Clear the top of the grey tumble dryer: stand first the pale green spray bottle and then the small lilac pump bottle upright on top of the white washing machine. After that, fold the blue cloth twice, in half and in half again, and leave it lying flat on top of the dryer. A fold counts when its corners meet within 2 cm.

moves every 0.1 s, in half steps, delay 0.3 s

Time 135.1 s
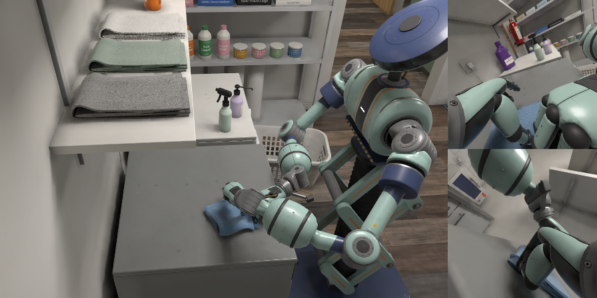C538 R532754474448576462438435456000t521544580i518542622m507544575r490540566e580743586 L515749489502596529553524419064t512498624i523381618m506456567r490458560e599716417

R506480505e483486503 L498474496
R511460513e479482512 L495454494
R517444527i500499500e479482522 L492438487
R525430551500500500500i499506503e480482537 L490424470
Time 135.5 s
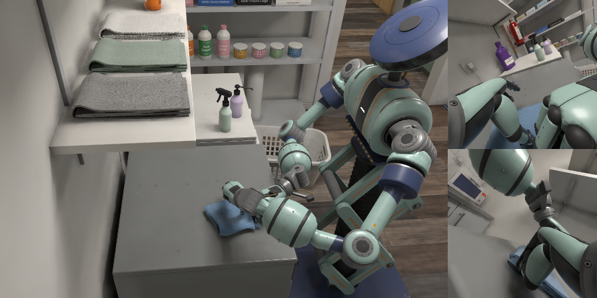C538 R533753475448577463438436455000t521544580i519540621m507544575r490540566e579743587 L514747489502596530553524419064t512497624i523381618m506456567r490458560e598715417

R526428569502500497500i499507503e478478553 L490420453
R516436583507502490500i499504501e474470563 L496424435494498501500
R499450596512504484500i500502501e471462570 L507436423490496500500
R486462604514504478500e470454577 L518452411486492499500
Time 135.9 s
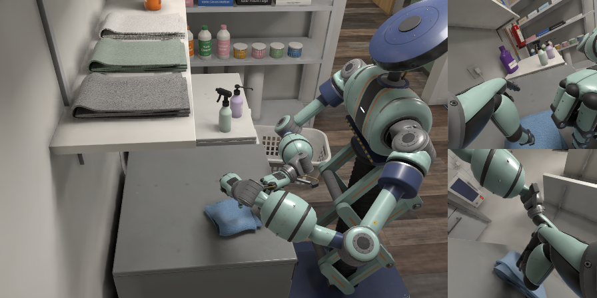C538 R536742483448577463437436455000t521544580i518544623m507544575r490540566e576740591 L512735484502596530553524419064t512497624i523381618m506456567r490458560e596711416

R480470605516504475500e472448579 L529468407480490500500
R476474607517504473500i499502501e478444578 L536476404477488501500
R475474605517504473500e484444575 L536478407477488501500
R475474605517506473500e488442573 L532480412478490499500
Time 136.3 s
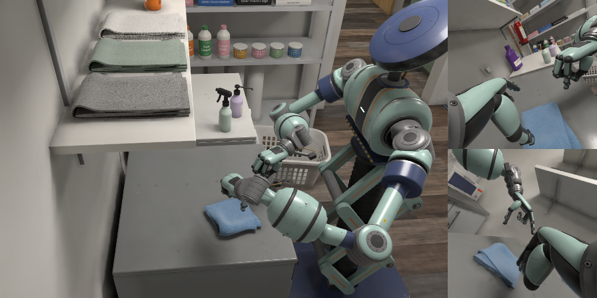C538 R535732503458586470429448452000t521544580i518546624m507544575r490540566e571734605 L514723467501598522557517419064t512497624i523381618m506456567r490458560e599702410

R475476605517506473500 L529484424481492499500
R475476605517504473500 L520488445486494499500
R473476604517504473500 L514492468492496501500
R476478597516504475500 L508496486
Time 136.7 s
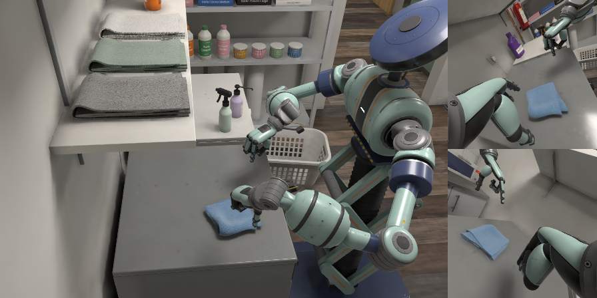C538 R530728526475595483419470450000t521544580i517548624m507544575r490540566e568722622 L520718447500600506563505423064t512497624i523381618m506456567r490458560e609695402

R480482587515504476500 L505498496498498499500
R485486564510504483500
R493490540507502490500 L502498501500500500500
R500494517504500495500
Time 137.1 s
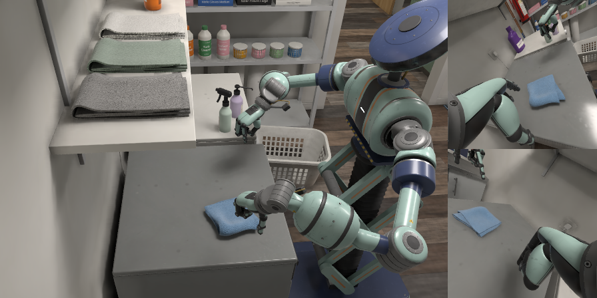C538 R524723551495600496414494450000t521544580i517548625m507544575r490540566e570709639 L523717440500600500565500424064t512497624i523381618m506456567r490458560e613692400

hold
hold
hold
hold
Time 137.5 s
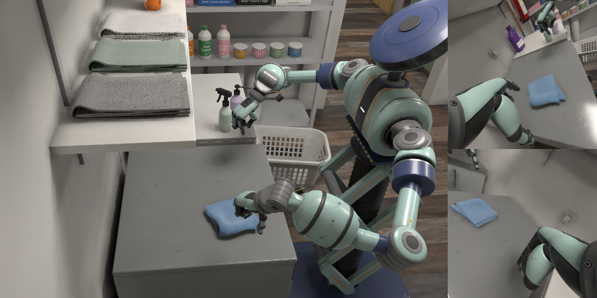C538 R523722556500600499413500450000t521544580i517548625m507544575r490540566e571707641 L522717440500600500565500424064t512497624i523381618m506456567r490458560e613692400

Rt500500502i500503501
Rt499498518i499517504m499501511r500499505
Rt497481538i500534504m498509531r499501525
Rt495458541i501544501m497538547r498527550
Rt496448525i504539497m498559538r498555549
Rt498463506i504528495m499552518r498563528
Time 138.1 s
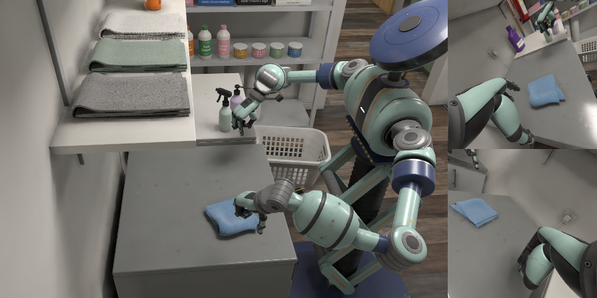C538 R523722556500600500413500450000t520542599i516564628m506544588r490538574e570707641 L522717440500600500565500424064t512497624i523381618m506456567r490458560e613692400

Rt499481497m501526501r500536506
Rm501510499r500517498
Rt499497499m500504500r500507498
hold
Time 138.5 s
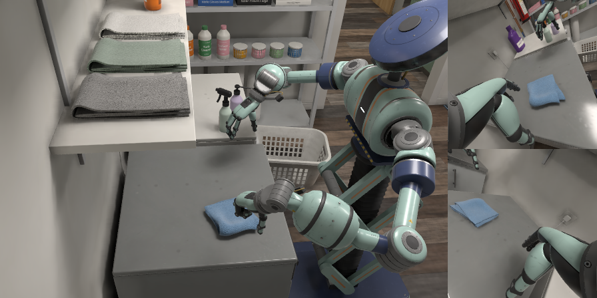C538 R523722556500600500413500450094t516492624i520601626m504601626r487596624e570707641 L522717440500600500565500424064t512497624i523381618m506456567r490458560e613692400

Rr500503500
hold
hold
hold
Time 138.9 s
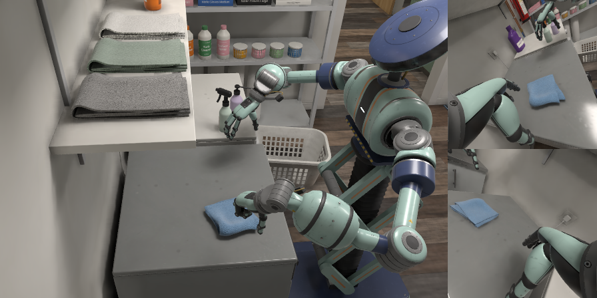C538 R523722556500600499413500450096t515488623i521603625m504607625r488606621e570707641 L522717440500600500565500424064t512497624i523381618m506456567r490458560e613692400

hold
hold
hold
hold
